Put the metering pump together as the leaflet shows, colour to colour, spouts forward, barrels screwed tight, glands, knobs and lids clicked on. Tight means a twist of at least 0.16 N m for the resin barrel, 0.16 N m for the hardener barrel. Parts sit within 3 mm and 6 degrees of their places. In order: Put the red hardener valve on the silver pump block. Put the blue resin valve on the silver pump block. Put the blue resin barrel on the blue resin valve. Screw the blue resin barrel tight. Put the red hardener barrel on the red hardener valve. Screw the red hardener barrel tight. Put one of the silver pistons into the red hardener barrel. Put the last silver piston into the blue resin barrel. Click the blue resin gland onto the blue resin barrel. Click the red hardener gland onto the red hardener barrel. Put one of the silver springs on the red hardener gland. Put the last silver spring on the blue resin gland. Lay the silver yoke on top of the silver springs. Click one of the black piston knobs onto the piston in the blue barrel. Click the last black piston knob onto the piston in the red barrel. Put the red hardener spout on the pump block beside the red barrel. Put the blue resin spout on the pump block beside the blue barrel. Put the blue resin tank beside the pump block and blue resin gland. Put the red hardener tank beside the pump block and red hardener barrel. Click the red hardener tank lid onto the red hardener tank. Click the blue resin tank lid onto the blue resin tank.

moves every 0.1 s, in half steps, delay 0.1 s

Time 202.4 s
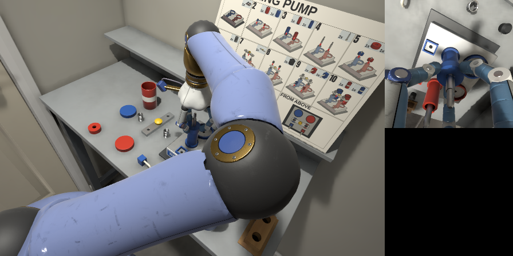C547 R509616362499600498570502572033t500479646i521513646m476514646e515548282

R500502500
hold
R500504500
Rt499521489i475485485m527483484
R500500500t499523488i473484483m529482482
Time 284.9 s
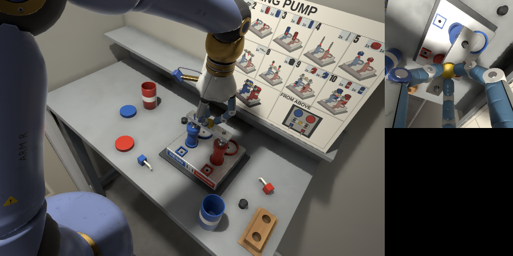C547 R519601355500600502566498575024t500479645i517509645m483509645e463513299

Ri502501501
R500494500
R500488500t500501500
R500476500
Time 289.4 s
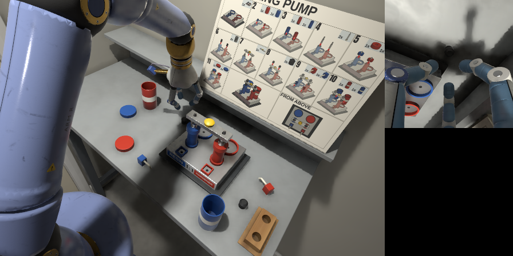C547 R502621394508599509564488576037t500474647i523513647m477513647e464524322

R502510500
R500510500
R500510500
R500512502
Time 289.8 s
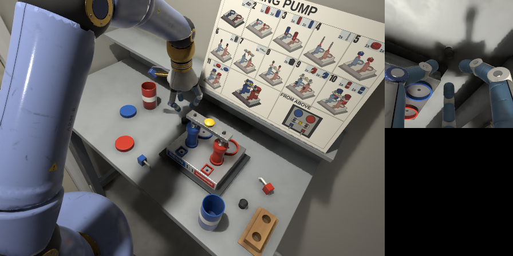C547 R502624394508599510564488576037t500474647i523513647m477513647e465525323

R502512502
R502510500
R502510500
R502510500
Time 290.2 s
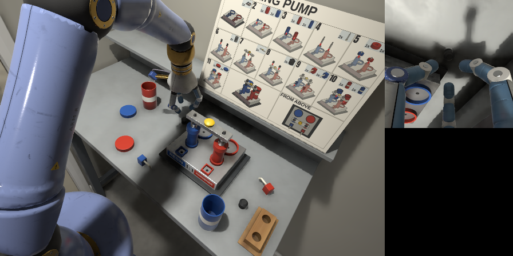C547 R503626395508599509564488576037t500474647i523513647m477513647e465526324

R500510502
R500510500
R500512500
R502512500
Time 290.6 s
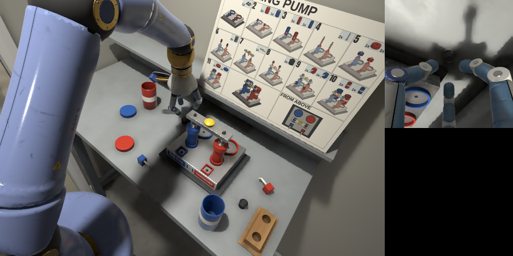C547 R503628395508599509564488576037t500474647i523513647m477513647e466527325

R502512502
R502510502
R500510502
R500510500
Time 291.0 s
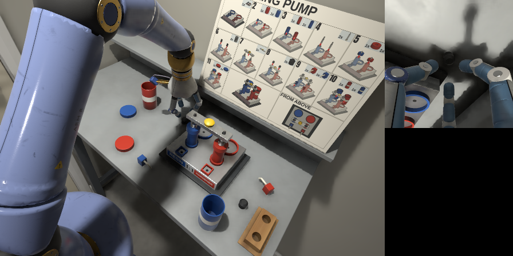C547 R503631395508599509564488576037t500474647i523513647m477513647e466528326

R502510500
R502510500
R502512502
R500512502
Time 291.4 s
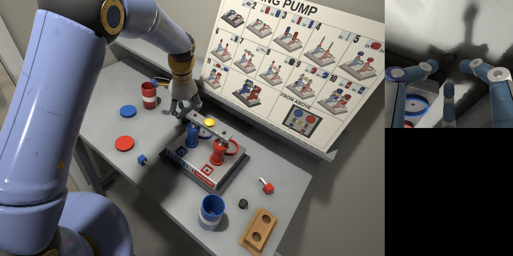C547 R503633395508599509564488576037t500474647i523513647m477513647e467529327

R500512500
R502510500
R502506500
hold
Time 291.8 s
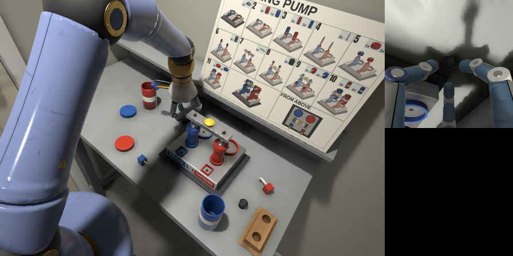C547 R503636396508599509564488576037t500474647i523513647m477513647e467530328

hold
hold
R500502500
R500506500
R502510500
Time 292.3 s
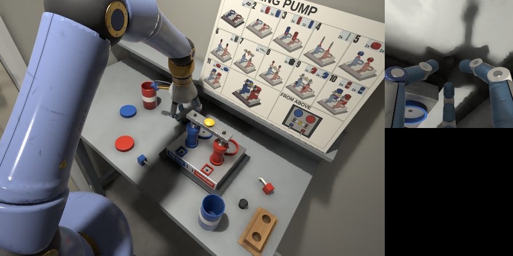C547 R504636396508599510564488576037t500474647i523513647m477513647e468531328

R502510500
R502510500
R500510500
R502512500
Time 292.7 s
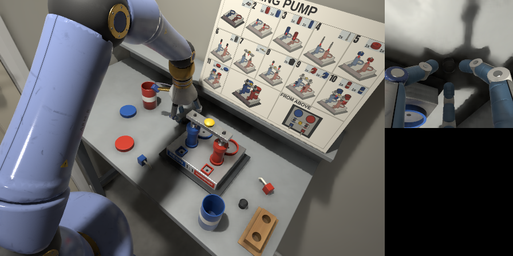C547 R504639396508599510564488576037t500474647i523513647m477513647e468532329

R502512500
R502510502
R500508502
R500508500
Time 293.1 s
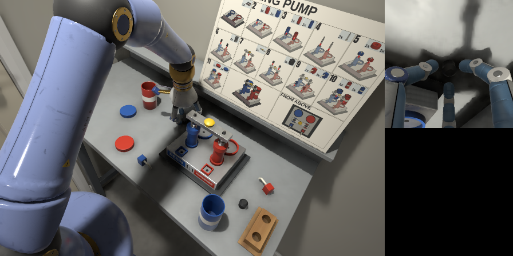C547 R504641396508599509564488576037t500474647i523513647m477513647e469533330

R502508500
R502508500
R500506500
R500504500
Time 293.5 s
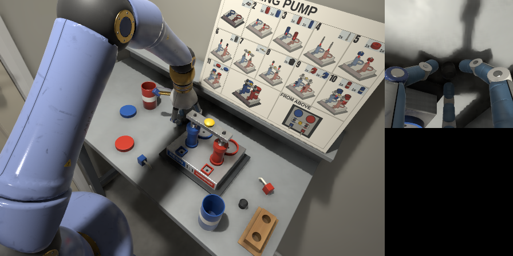C547 R504643396508599510564488576037t500474647i523513647m477513647e469534331

R500502500
R500502500
R500502500
hold
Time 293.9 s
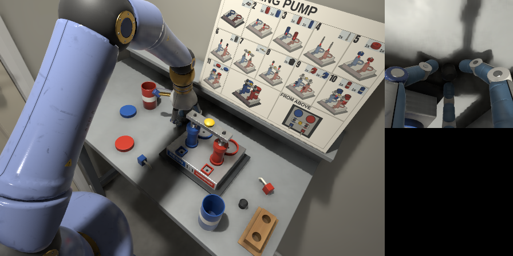C547 R504644396508599509564488576037t500474647i523513647m477513647e469534331

hold
Rt500503500i498499500m501499500
Rt500506500i495497500m504497500
Rt500506500
Rt500506500i495497500m504498500
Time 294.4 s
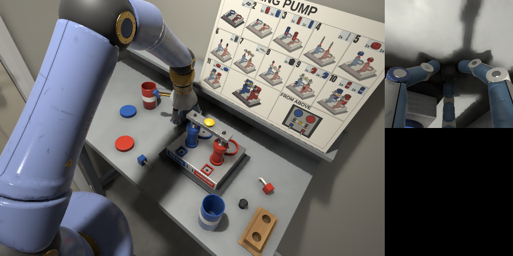C547 R504644396508599509564488576031t500477647i520512647m479512647e469534331

Rt500506500i495497500m505498500
Rt500506500i495497500m505498500
Rt500506500i495497500m505497500
Rt500502499i497498499m502499499
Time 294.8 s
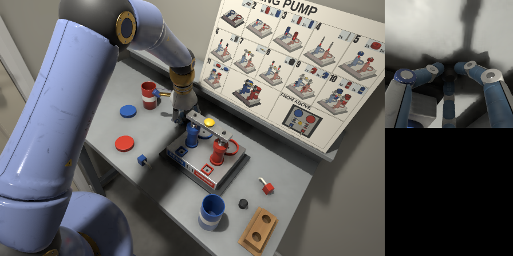C547 R504644396508599510564488576020t500484647i516509648m483510647e469534331

Rt500507496i491495495m508495496
Rt500511494i485491491m514492492
Rt500514493i482490489m517490490
Ri483490490
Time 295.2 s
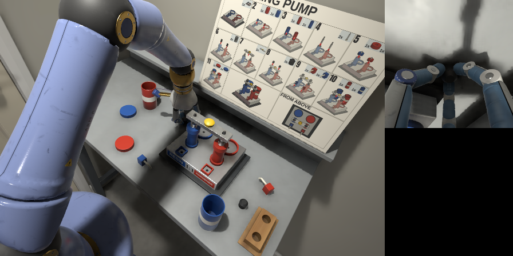C547 R504644396508599510564488576017t500485647i514508647m484509646e469534331

Rm516491491
hold
hold
R500494500
R498488498
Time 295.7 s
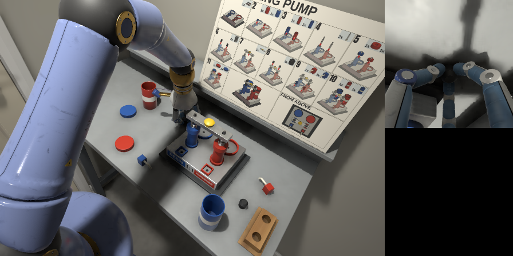C547 R504644396508599509564488576017t500485647i514508647m484509646e469534331

R498478498
R497468495
R497456495
R495446495
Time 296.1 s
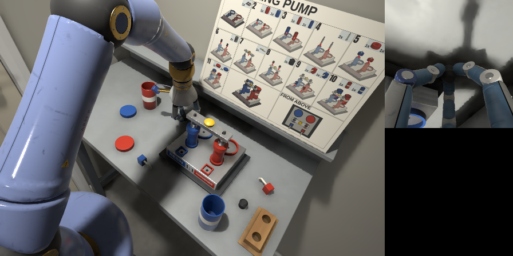C547 R504638396508599510563487576017t500485647i514508647m484509646e468532330

R495438493
R495432493
R495428493
R493428493
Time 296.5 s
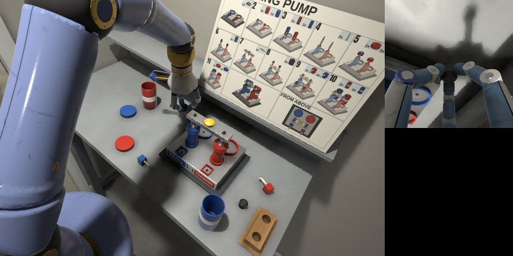C547 R503625394508599510563487576017t500485647i514508647m485509646e466526324

R493432493
R495434493
R495432493
R495432491498500502500
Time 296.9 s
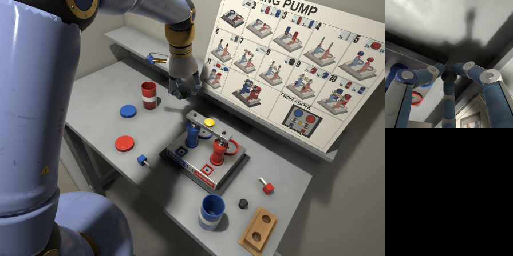C547 R501610393508599510563487576017t500485647i514508647m485509646e463521318

R498432484
R502438474497500504500
R508450459
R514466445497500504500
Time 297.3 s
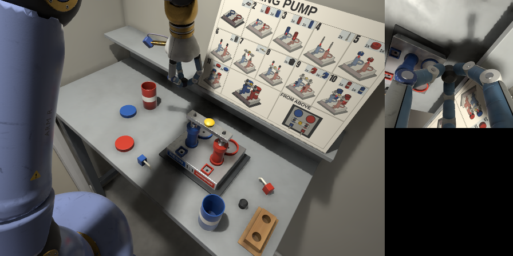C547 R501596388507599509564489576017t500485647i514508647m485509646e461518313

R517478438
R519490434497500504500
R521494434
R521496436496502501500
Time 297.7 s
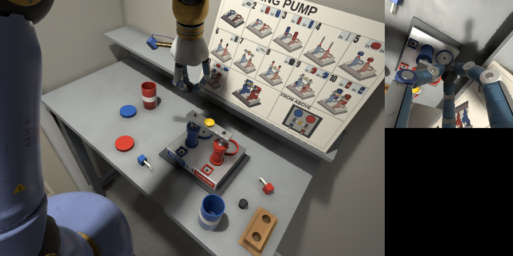C547 R505592375505600508564491577017t500485647i514508647m485509646e459513304

R519502440496502501500
R515510448498500502500
R511520465
R504526484
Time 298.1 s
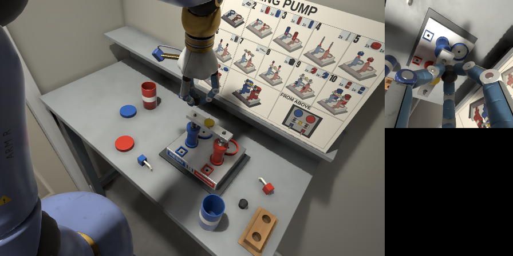C547 R509593363504600507564492576017t500485647i514508647m485509646e458511297

R501524496
R500516500
R500506500
Ri483492491m515490492
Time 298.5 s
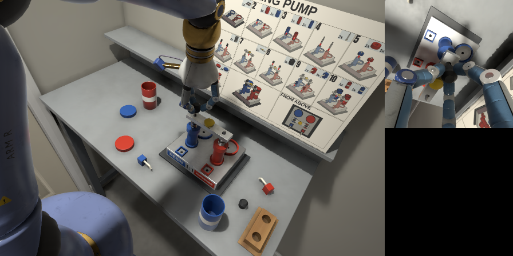C547 R509598362504600506564493576017t500485647i514508647m485509646e459511297

hold
hold
R500500500t500511494i486493492m513492493
R500502500498500502500t500509496i489494494m511494495
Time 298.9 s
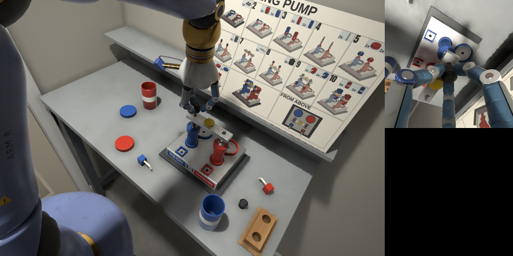C547 R509598362504600506564493576017t500485647i513508646m484509646e459511297

R500506500496500501500
R500506500
R500506500
R500506500
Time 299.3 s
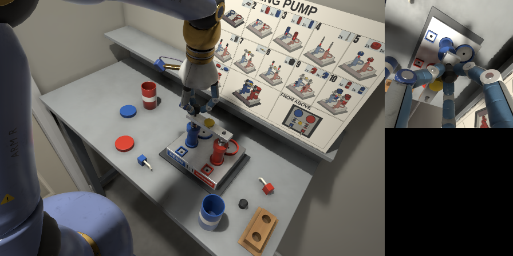C547 R509599362503600505564494576017t500485647i514508647m484509646e459512298

R500506500
R500504500
R500502500
R500502500
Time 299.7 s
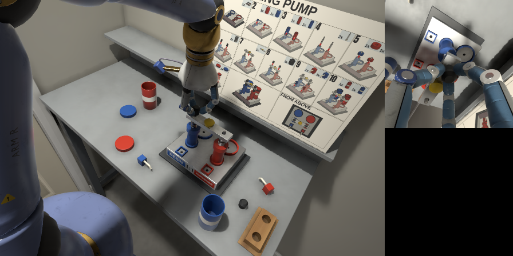C547 R509600362503600505564495576017t500485647i514508647m484509646e459512299

R500504500
hold
R500502498
R500502498
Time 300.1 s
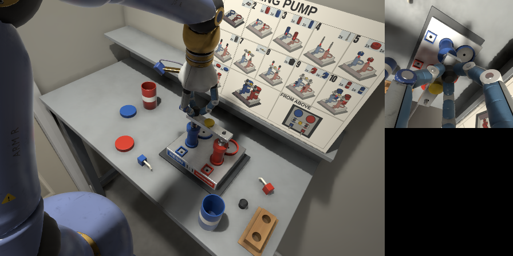C547 R509601362503600505564495576017t500485647i514508647m484509646e460512299

R500504500
hold
R500502500
R500502498
